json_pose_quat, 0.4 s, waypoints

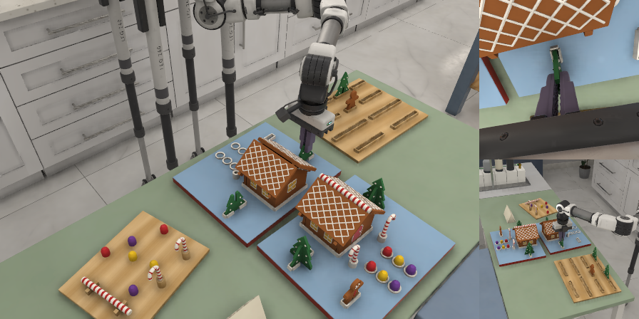R 761 -118 71, 0 0 -100, -100 -3 0, 5. Base. Camera 1254 -779 781, -55 48 -68, 66 75 0
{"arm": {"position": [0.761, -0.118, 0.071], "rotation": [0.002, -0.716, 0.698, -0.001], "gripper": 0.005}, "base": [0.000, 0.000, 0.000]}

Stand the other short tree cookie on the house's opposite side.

{"arm": {"position": [0.761, -0.118, 0.070], "gripper": 0.020}}
